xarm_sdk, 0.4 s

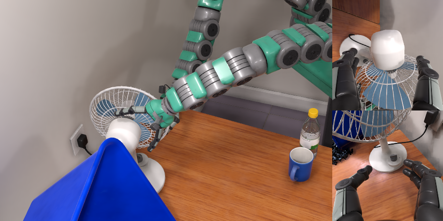R 798 -139 135, 77 33 -54, 30 -94 -14, 69, tips 0 -43 146, 12 42 147, -12 42 147. L 939 4 309, 58 -46 -67, 41 -55 73, 126, tips 0 75 146, 12 -74 146, -12 -74 147. Camera 1385 1168 1481, -32 -67 -67, -87 49 -8
right.set_servo_cartesian([797.8, -139.4, 135.1, -165.2, -55.8, 5.5])
right.set_gripper_position(463)
right.move_thumb(0.0, -43.4, 145.9)
right.move_index(11.5, 42.4, 146.5)
right.move_middle(-11.5, 42.4, 146.6)
left.set_servo_cartesian([938.9, 4.4, 309.0, 132.8, -7.5, 44.8])
left.set_gripper_position(850)
left.move_thumb(0.0, 74.9, 145.8)
left.move_index(11.5, -74.3, 146.5)
left.move_middle(-11.5, -74.2, 146.5)

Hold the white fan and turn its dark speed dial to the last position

right.set_servo_cartesian([768.4, -152.2, 156.2, -164.8, -55.6, 5.4])
right.set_gripper_position(465)
right.move_thumb(0.0, -43.3, 145.8)
right.move_index(11.5, 42.8, 146.5)
right.move_middle(-11.5, 42.8, 146.6)
left.set_servo_cartesian([903.7, 40.8, 353.9, 133.4, -7.3, 44.5])
left.move_thumb(0.0, 74.9, 145.9)
left.move_index(11.5, -74.5, 146.7)
left.move_middle(-11.5, -74.4, 146.8)
